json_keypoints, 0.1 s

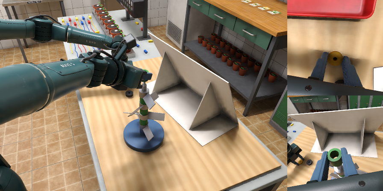R 561 191 290, 59 64 -50, 73 -68 0, 25. L 479 495 24, 0 0 -100, 100 9 0, 31. Camera 525 -356 656, 5 77 -63, 100 -6 0
{"right": {"points": [490.5, 115.0, 349.3, 544.5, 206.7, 289.5, 577.8, 175.9, 289.5]}, "left": {"points": [478.9, 495.0, 144.1, 504.0, 497.5, 24.0, 453.5, 493.1, 24.1]}}

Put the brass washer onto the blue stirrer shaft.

{"right": {"points": [491.4, 115.0, 343.3, 554.7, 198.2, 283.5, 569.6, 184.4, 283.5]}, "left": {"points": [478.8, 495.1, 143.1, 488.7, 496.3, 23.1, 468.8, 494.6, 23.1]}}
